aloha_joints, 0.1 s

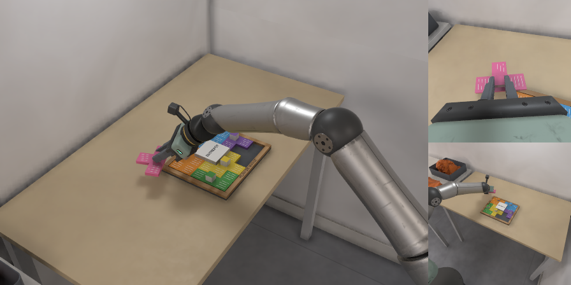R joints 11 47 0 72 55 29 106, 819 -68 98, 69 26 -67, 36 -93 0, 21. Torso joints 385. Base. Camera 130 688 965, 43 -64 -63, -83 -55 -1
[0.196, 0.817, -0.006, 1.254, 0.955, 0.514, 1.852, 0.19, 0.385, 0.000, 0.000, 0.000]

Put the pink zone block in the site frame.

[0.280, 0.744, 0.028, 1.388, 1.012, 0.462, 1.770, 0.00, 0.385, 0.000, 0.000, 0.000]
